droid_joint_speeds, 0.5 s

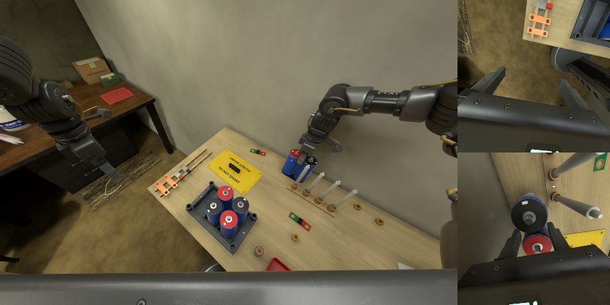R joints 100 39 -119 91 -67 8 91, 552 -339 141, 0 0 -100, -78 63 0, 54. L joints 137 53 -131 129 -73 20 118, 405 370 301, 0 0 -100, -66 -75 0, 110. Torso joints 806. Base. Camera 128 -1 678, 65 -1 -76, -1 -100 0

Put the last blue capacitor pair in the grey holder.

[-0.11, -0.02, -0.02, -0.07, 0.08, -0.06, -0.04, 0.51, 0.00, 0.00, 0.00, 0.00, 0.00, 0.00, 0.00, 0.00, 0.000, 0.000, 0.000, 0.000]
